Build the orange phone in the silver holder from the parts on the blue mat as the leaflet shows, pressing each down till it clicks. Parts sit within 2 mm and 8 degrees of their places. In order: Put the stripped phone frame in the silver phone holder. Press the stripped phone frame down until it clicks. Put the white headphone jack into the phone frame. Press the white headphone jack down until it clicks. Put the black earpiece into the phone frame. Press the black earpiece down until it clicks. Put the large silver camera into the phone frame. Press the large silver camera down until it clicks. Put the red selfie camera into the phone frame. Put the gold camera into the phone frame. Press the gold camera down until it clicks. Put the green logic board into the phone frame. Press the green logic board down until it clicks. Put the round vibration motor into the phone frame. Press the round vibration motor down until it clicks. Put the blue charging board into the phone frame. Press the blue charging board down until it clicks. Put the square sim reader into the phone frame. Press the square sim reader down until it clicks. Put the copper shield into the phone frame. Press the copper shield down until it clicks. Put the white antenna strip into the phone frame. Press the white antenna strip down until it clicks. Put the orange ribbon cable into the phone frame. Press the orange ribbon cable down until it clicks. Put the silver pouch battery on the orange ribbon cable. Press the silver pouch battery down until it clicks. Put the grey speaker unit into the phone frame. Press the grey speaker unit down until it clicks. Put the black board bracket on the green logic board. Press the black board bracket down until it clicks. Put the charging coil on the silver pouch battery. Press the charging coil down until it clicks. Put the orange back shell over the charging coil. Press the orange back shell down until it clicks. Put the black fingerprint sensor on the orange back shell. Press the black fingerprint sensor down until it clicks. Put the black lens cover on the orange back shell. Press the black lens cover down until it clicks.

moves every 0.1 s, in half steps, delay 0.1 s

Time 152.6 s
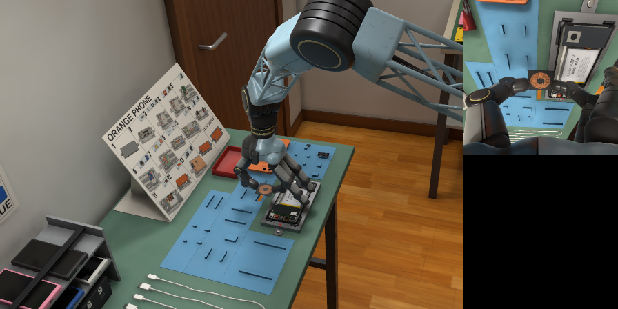C536 R499745542495600492592501461037t500467658i530618662m500528661r470621660e532598468

R583520486
R553524492
R523520495
R507512499
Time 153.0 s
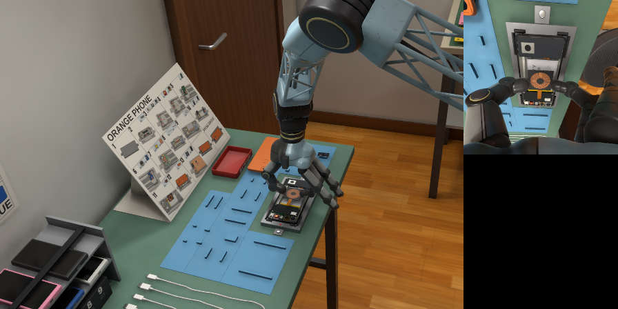C536 R514749539496600492592501461037t500467658i530618662m500528661r470621660e537592472

R503508500
hold
hold
hold
R499500499
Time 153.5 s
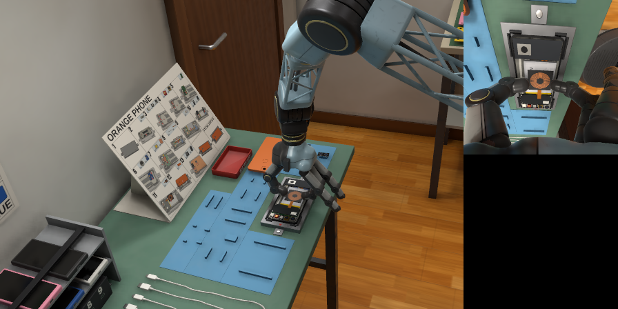C536 R515750539496600492592500461037t500467658i530618662m500528660r470621660e536593472

R497502500
hold
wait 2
Rt500501500m500499500
Rt500501500m500499500
